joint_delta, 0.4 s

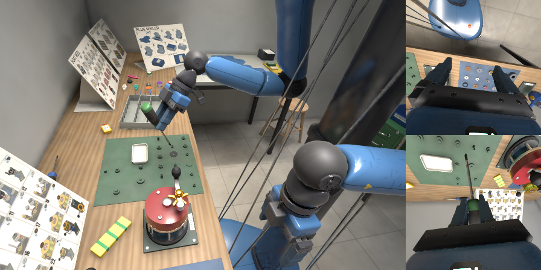R joints 8 -25 131 17 -75 -29, 388 -192 229, 53 22 -82, -37 93 1, 26. L joints -10 -47 141 0 -94 10, 158 202 192, 0 0 -100, 0 100 0, 94. Torso joints 845. Base. Camera 407 399 645, -22 -76 -61, -97 21 9

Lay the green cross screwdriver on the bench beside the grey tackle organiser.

R473557450285385921474 L502500500500500498500 B500500500
